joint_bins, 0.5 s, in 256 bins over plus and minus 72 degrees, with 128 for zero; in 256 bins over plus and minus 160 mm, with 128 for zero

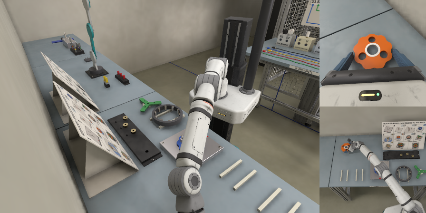R joints -21 72 37 44 34 119, 869 401 18, 47 60 -65, 79 -61 0, 110. Torso joints 455. Camera 1033 436 619, -61 -55 -56, -65 76 -4

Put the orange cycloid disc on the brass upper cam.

128 128 128 128 128 128 211 128
